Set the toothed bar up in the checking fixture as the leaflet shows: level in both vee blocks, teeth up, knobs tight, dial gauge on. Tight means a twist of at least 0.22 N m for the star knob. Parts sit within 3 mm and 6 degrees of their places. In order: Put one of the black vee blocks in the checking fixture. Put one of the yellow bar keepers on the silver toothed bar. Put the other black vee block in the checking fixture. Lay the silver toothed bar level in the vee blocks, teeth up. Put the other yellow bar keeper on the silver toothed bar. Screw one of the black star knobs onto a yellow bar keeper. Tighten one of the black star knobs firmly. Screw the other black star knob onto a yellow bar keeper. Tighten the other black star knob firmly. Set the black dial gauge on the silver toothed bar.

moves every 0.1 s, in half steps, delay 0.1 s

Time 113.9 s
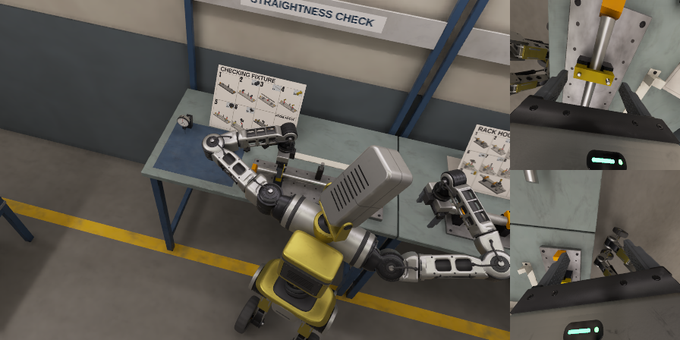C552 R683791430500600500509500400100e699749361 L551809496499600500518500598094e482769482

L477498528500468500500
L476504530500466500500
L476504530500464500460
L475504529500464500500
L475504529500464500500
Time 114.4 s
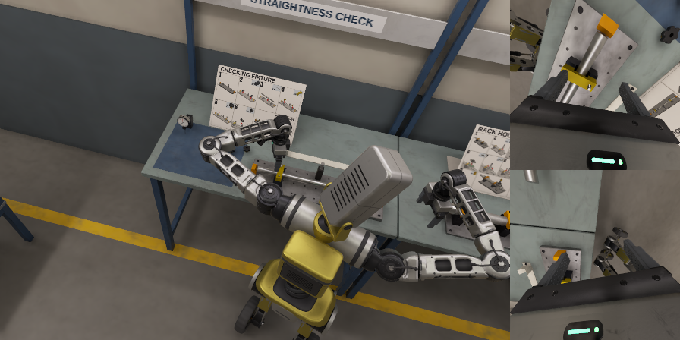C552 R683790430500600500509500400100e699749361 L545809504500600500486500599077e479769479

L476502530500464500500
L476502530500464500500
L476504530500464500500
L476504530500466500500
L475504529501466502500
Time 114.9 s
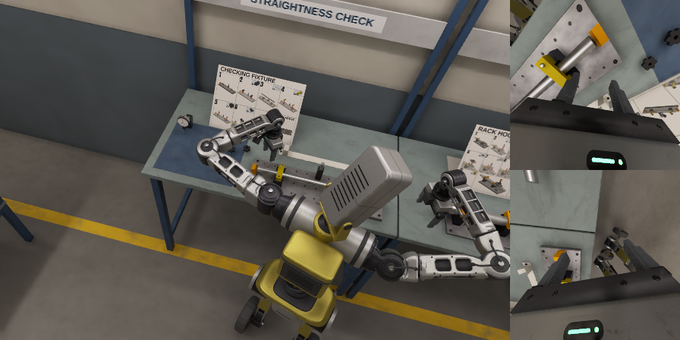C552 R683790430500600500509500400100e699749361 L538810512500600499453501588054e477770477

L475504529503464501500
L476504530502464499500
L476502530500464500500
L478502530500466500500
L478504530500466500500
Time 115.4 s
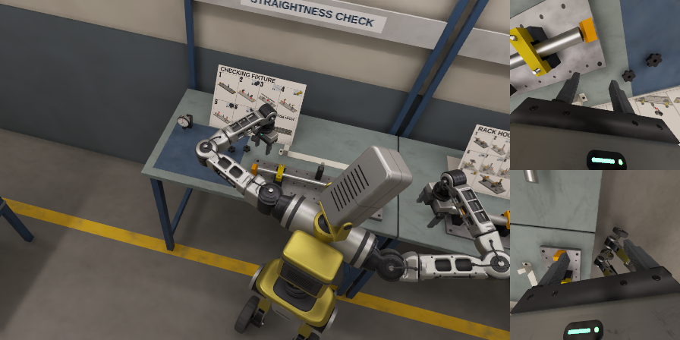C552 R683790430500600500509500400100e699749361 L531811520500600499426500567054e476770476

L476504530500464500500
L477504528500464500500
L477502528500464500500
L478502530503466501500
L476504530503466501500
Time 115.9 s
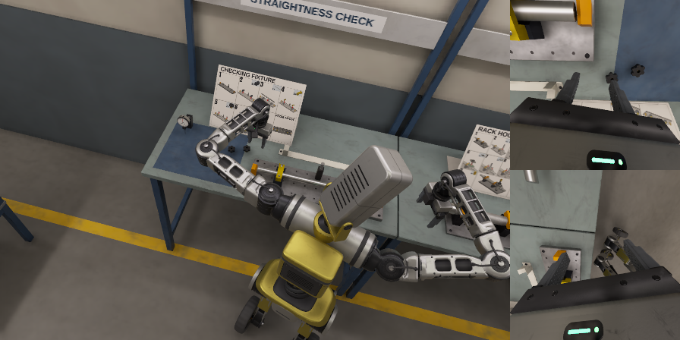C552 R683790430500600500509500400100e699749361 L525812529500600499407501538054e477770477

L478506530500464500500
L477514528500466500500
L479526525500470500500
L482542522500474500500
L484554517500478500500
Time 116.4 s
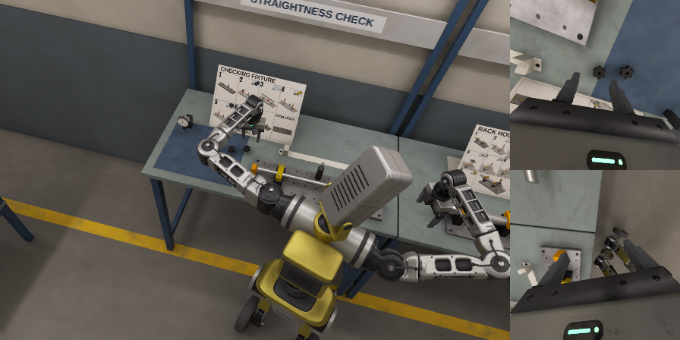C552 R683790430500600500509500400100e699749361 L519816536500600499400501507054e478771478

L487548512500484500500
L492532507501490502500
L497514503503494501500
L499504503502498499500
hold
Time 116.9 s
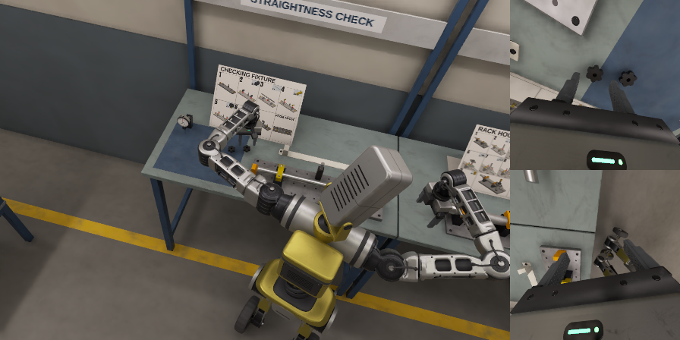C552 R683791430500600500509500400100e699749361 L517825539500600500400500496054e478772478

L500500500
hold
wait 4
L500504500
L502510499
L502516499500502500500
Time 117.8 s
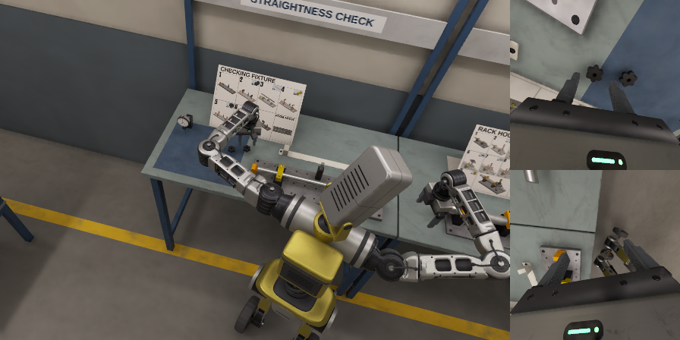C552 R683791430500600500509500400100e699749361 L517826539500600500400500496054e478772478

L502522499
L499524498
L501524497500502500500
L501524497
L502522499500502500500
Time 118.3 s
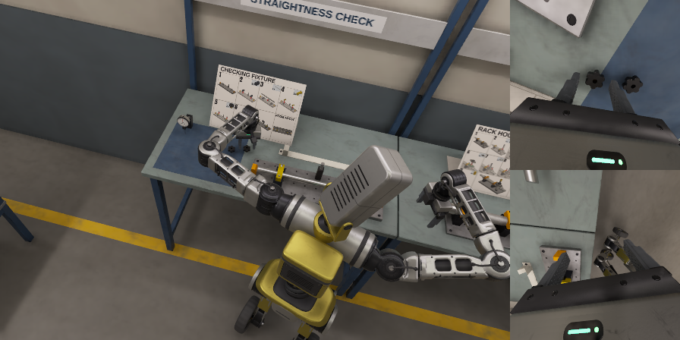C552 R683790430500600500509500400100e699749361 L517832539500600500400500497054e478773478

L500516500
L500512500
hold
hold
hold
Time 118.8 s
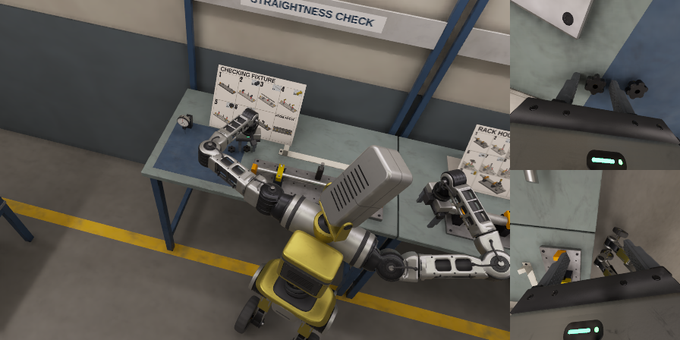C552 R683791430500600500509500400100e699749361 L517836539500600500400500498054e478774478

hold
hold
hold
hold
hold
L500500500500500500460
L500500500500500500460
L500500500500500500460
L500500500500500500490
L500500500500500500490
L500500500500500500490
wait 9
L500486500
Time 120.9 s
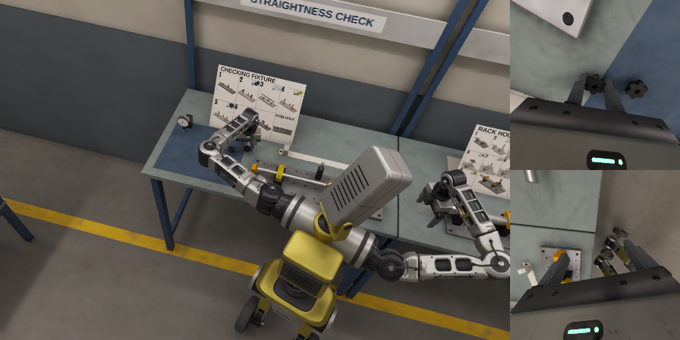C552 R683791430500600500509500400100e699749361 L517836539500600500400500498032e478774478

L500470500
L500450500
L502434499
L510430493498498501500
L522432483498494501500
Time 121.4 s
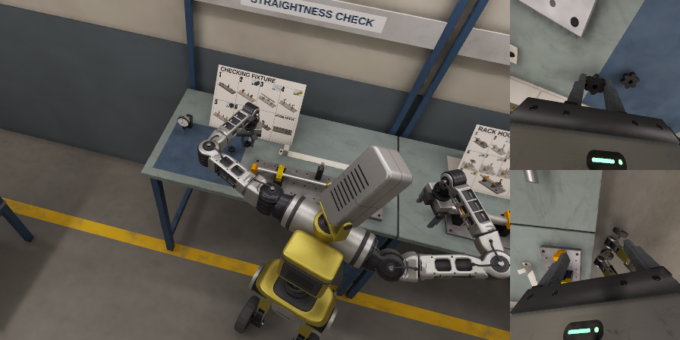C552 R683790430500600500509500400100e699749361 L517823538500600500400500498032e478772478

L537438472500488500500
L550446464500486500500
L555452460500484500500
L556452458500482500500
L556452458498482501500
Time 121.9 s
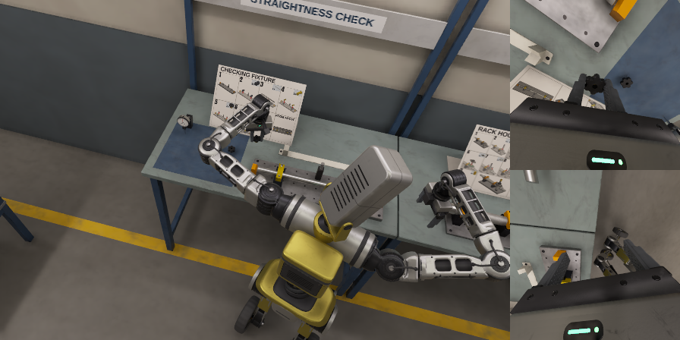C552 R683791430500600500509500400100e699749361 L529807529500600500401500485032e480770480

L557456459498484501500
L560464463500484500500
L566474463500484500500
L571486465498484501500e536486529
R500500500 L576496468497484499500
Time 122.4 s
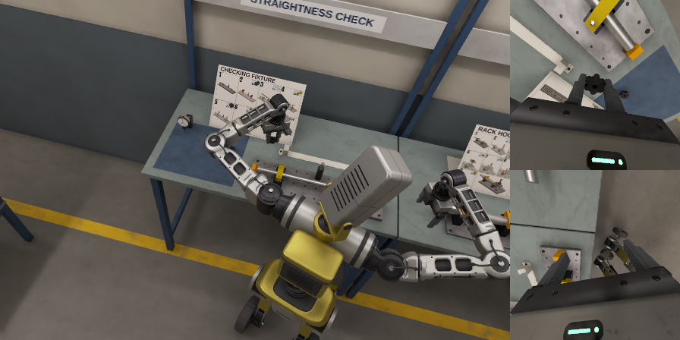C552 R683790430500600500509500400100e699749361 L546797518499600500405499470032e488768487

L578500468499484498500
L578502468500484500500
L578502468500482500500
L580502467500482500500e554484527
L580500467499484498500e555474523
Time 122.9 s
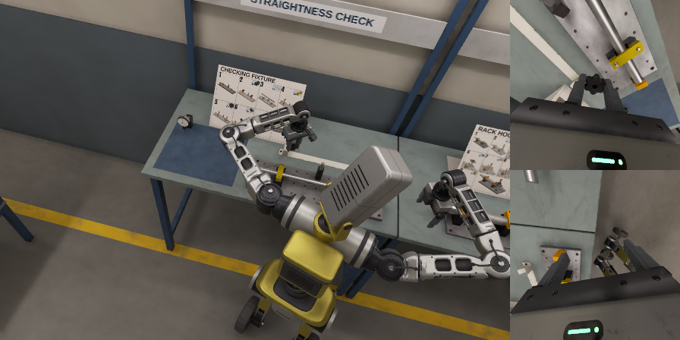C552 R683791430500600500509500400100e699749361 L568798509499600500411499454032e503765496

L578498468499484498500
L578500468500484500500
L578502468500484500500
L578502469500484500500
L577500470499484498500
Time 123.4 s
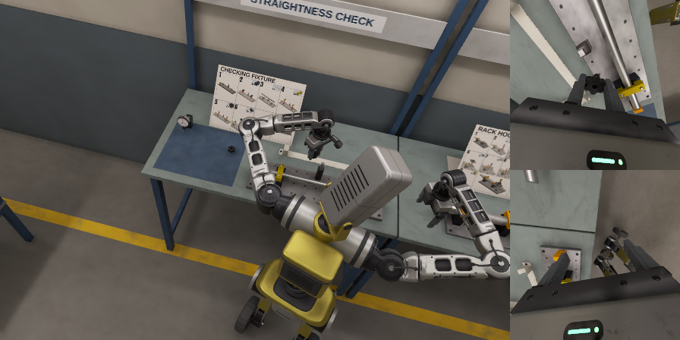C552 R683790430500600500509500400100e699749361 L590798500499600500419499441032e523761501

L578500468499484498500e571468501
L578498468502484499500e568462496
L578498468502484499500
L578500469499484498500
L578498469499484498500
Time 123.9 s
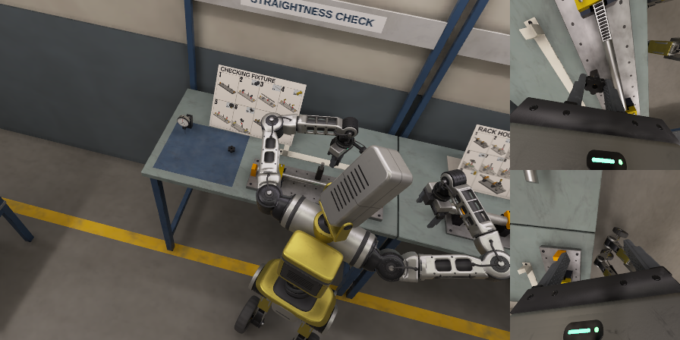C552 R683791430500600500509500400100e699749361 L612798490499600500429500429032e544755500

L576500468500484500500
L572510469500484500500
L565522474502486499500
L550536478501490497500
L535546483499492498500
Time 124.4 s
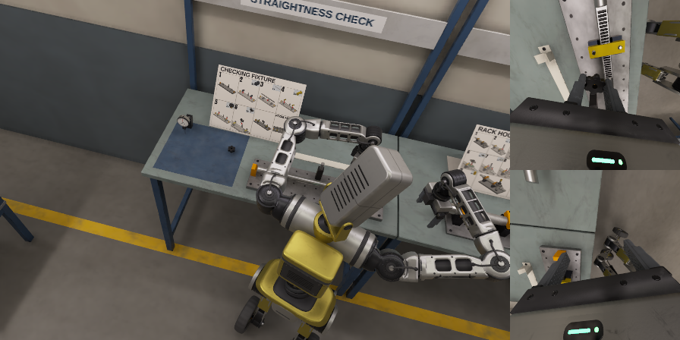C552 R683790430500600500509500400100e699749361 L630800483499600500440500420032e560754496

L522544491
L515532493500498500500
L507516496
hold
hold
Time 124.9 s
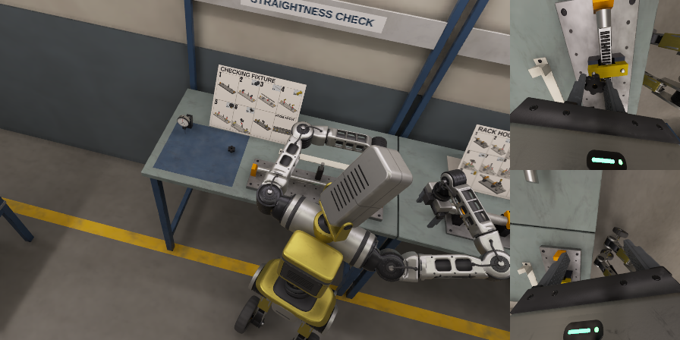C552 R683790430500600500509500400100e699749361 L636809480500600500443500418032e565759494

hold
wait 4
L503502501500494500500
L507504502500490500500
L504506501
L502506499
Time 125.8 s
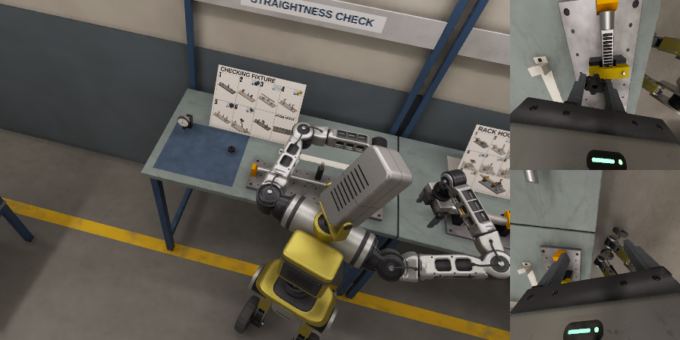C552 R683791430500600500509500400100e699749361 L637810480500600500447500415032e566759494

L500504500
L500504500
L500506500
L500506500
L500506500
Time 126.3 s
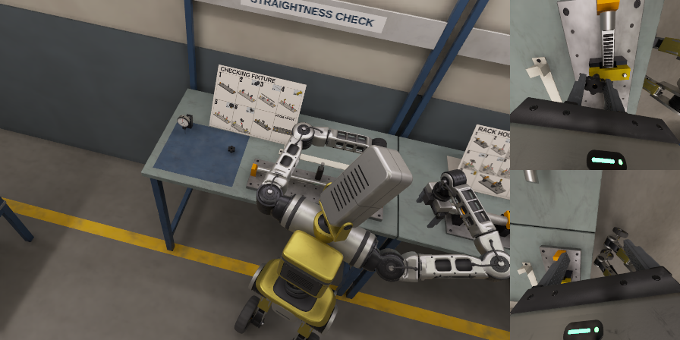C552 R683790430500600500509500400100e699749361 L637812480500600500447500415032e566760494

L500506500
hold
hold
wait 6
L500502500
L500504500
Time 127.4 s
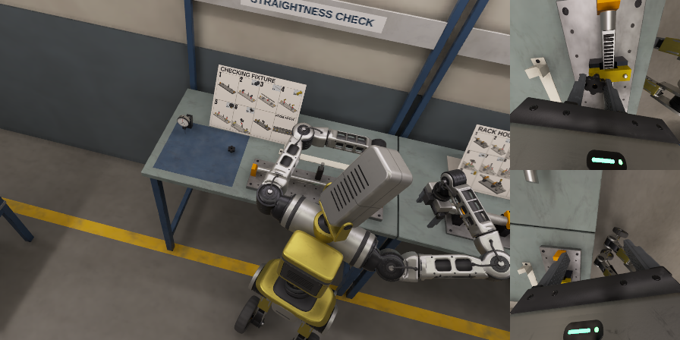C552 R683790430500600500509500400100e699749361 L637812480500600500447500415032e566760494

L500504500
L500504500
hold
L500502500
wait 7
L500502500500508500500
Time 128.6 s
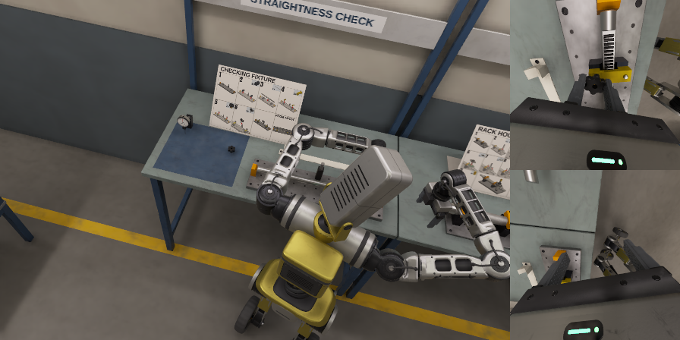C552 R683790430500600500509500400100e699749361 L637813480500600500447500415032e566761494

L501502502500516500500
L501502502500526500500
L500502500500534500500
L500502500500538500500
L500502500500538500500
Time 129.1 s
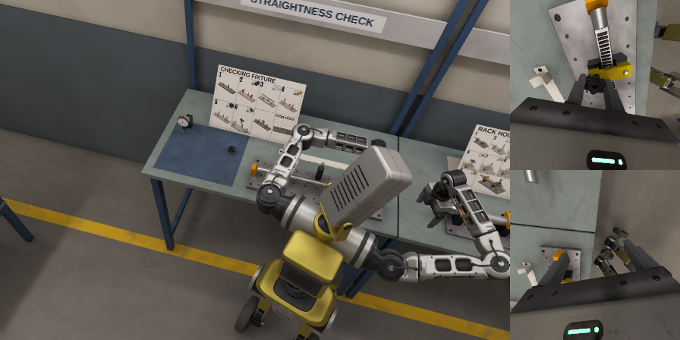C552 R683790430500600500509500400100e699749361 L637813480500600500429499429032e566761494

L500502500500536500500
L501502502500536500500
L501502502500536500500
L501502502500536500500
L501502502500538500500
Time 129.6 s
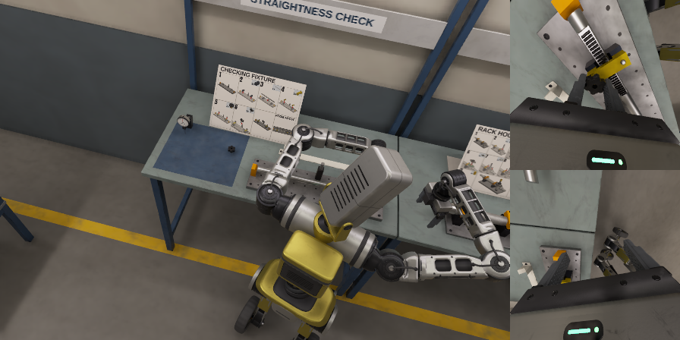C552 R683790430500600500509500400100e699749361 L637813480499600500409499459032e566762494

L501502502500538500500
L501502502500536500500
L501502502500536500500
L501502502500536500500
L501502502500536500500
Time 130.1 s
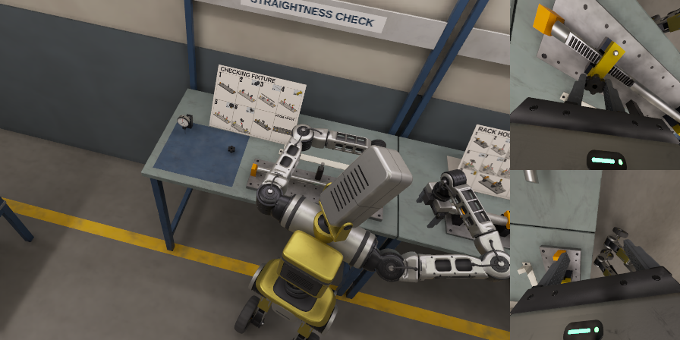C552 R683790430500600500509500400100e699749361 L637813480499600500401499490032e566762494

L501502502500536500500
L501502502500538500500
L501502502500538500500
L501502502500536500500
L501502502500536500500
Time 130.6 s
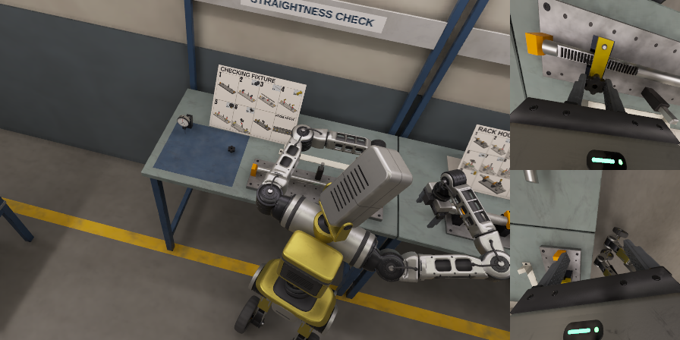C552 R683790430500600500509500400100e699749361 L636813480499600500404499529032e566763495

L501502502500536500500
L501502502500536500500
L501502502500536500500
L501502502500538500500
L501502502500538500500
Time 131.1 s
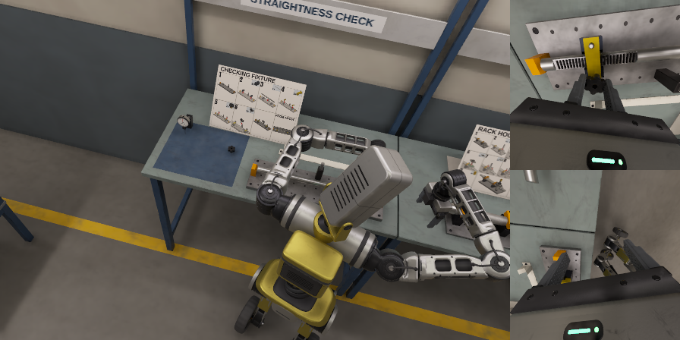C552 R683790430500600500509500400100e699749361 L636813480499600500420499560032e566763495

L501502502500536500500
L501502502500536500500
L501502502500536500500
L503502503498536501500
L503502503498536501500
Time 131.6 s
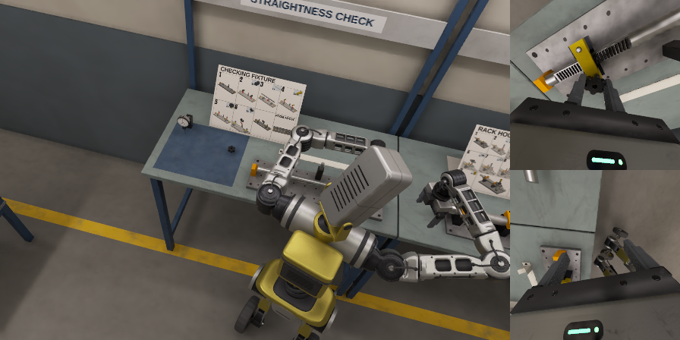C552 R683790430500600500509500400100e699749361 L636813480500600500446499584032e566764495

L503502501500536500500
L503502501500538500500
L503500501500538500500
L503500501500536500500
L503500501500536500500
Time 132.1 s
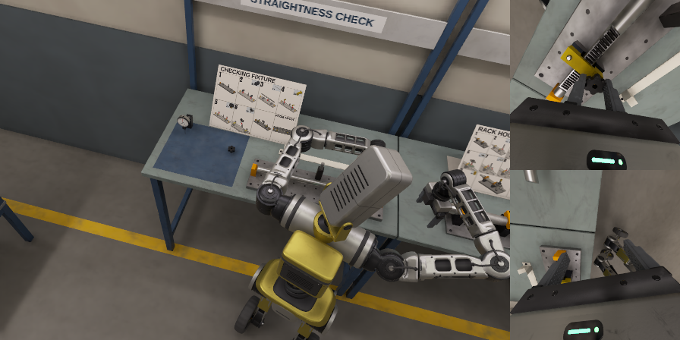C552 R683790430500600500509500400100e699749361 L636813480499600500479500598032e566764495

L503500501500536500500
L503502501500536500500
L503502501500538500500
L503502501498538501500
L503500501498536501500
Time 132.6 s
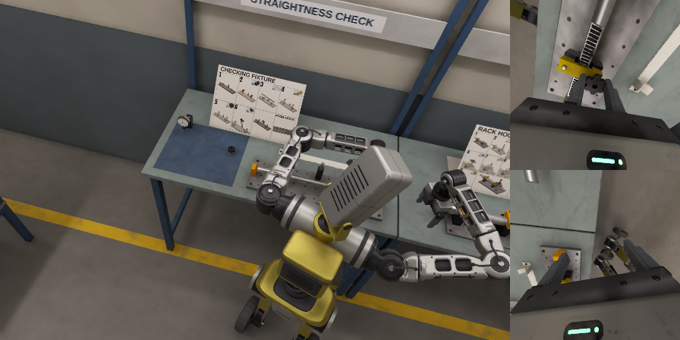C552 R683790430500600500509500400100e699749361 L636813481500600500515500599032e566765495

L503500501500536500500
L503500501500536500500
L503500501498536501500
L503500501498530501500
L503500501500520500500
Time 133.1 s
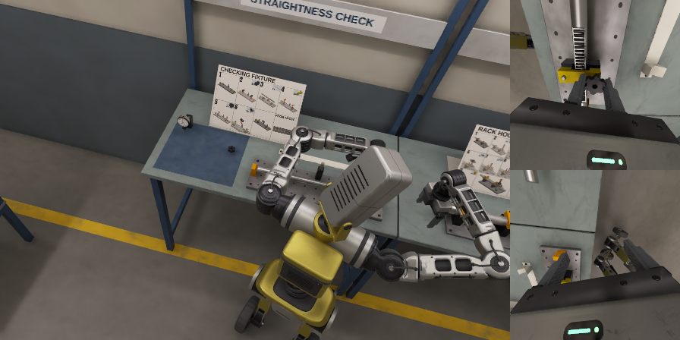C552 R683790430500600500509500400100e699749361 L636813481500600500545500589032e566765495

L503500501500510500500
hold
hold
hold
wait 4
L503500501500506500500
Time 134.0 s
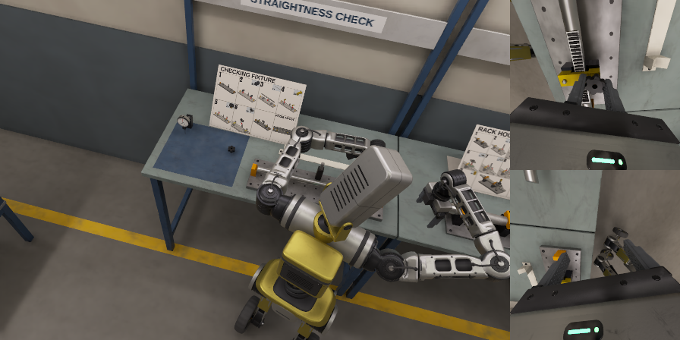C552 R683790430500600500509500400100e699749361 L636813481500600501554500584032e566765495

L503500501500516500500
L503500501498526501500
L503500501498532501500
L503500501500534500500
L503500501500536500500
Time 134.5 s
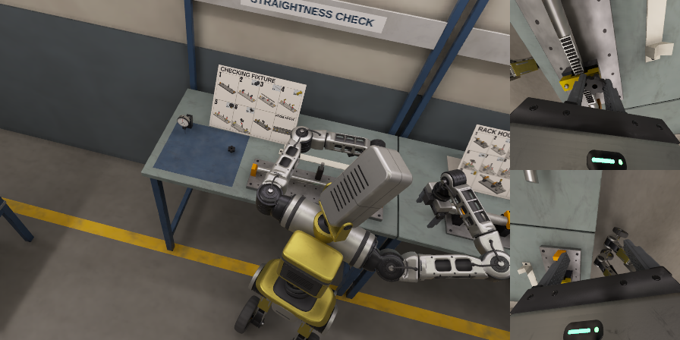C552 R683790430500600500509500400100e699749361 L636813481500600501573500568032e566765495

L503500501498536501500
L503500501498536501500
L503500501500536500500
L503500501500536500500
L503500501498534501500
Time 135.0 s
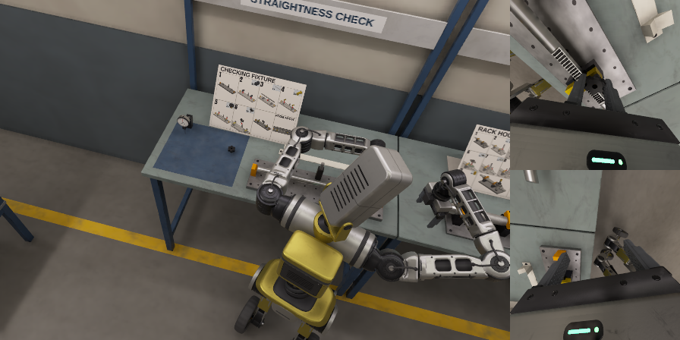C552 R683790430500600500509500400100e699749361 L636813481500600500592500539032e566766495

L503500501500534500500
L503500501500536500500
L502500499500536500500
L502500499500536500500
L502500499500536500500
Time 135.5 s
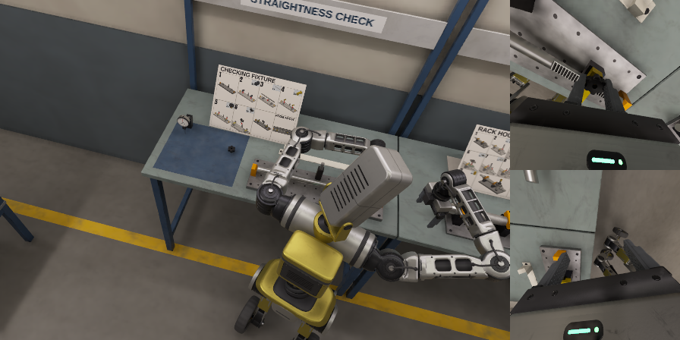C552 R683790430500600500509500400100e699749361 L637813481500600500600500505032e566766495

L502500499500536500500
L502500499500536500500
L502500499500536500500
L502500499500536500500
L502500499500536500500
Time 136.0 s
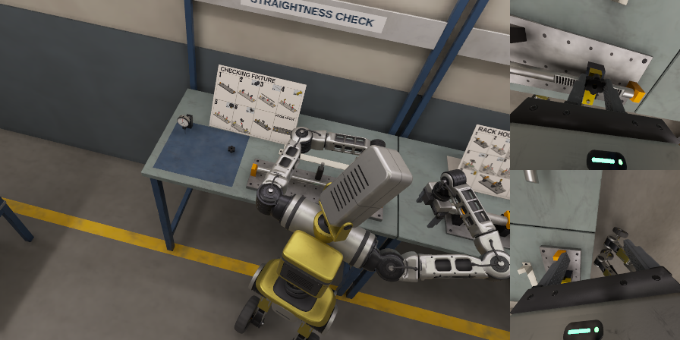C552 R683790430500600500509500400100e699749361 L637813481500600500596500471032e566766495

L502500499500536500500
L502500499500536500500
L502500499500536500500
L502500499500536500500
L502500499501536502500
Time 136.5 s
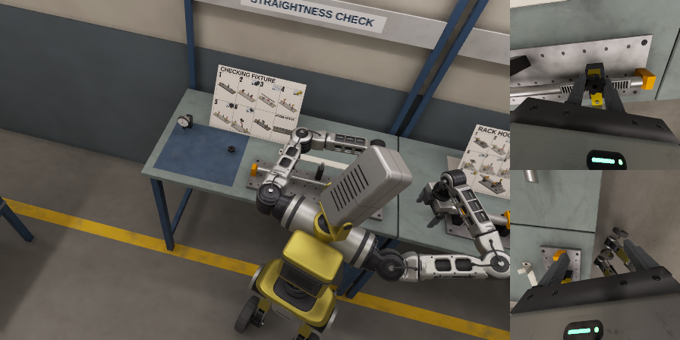C552 R683790430500600500509500400100e699749361 L637813481500600500580500440032e566767495

L502500499501536502500
L502500499500536500500
L502500499500536500500
L502500499501536502500
L500500500500536500500
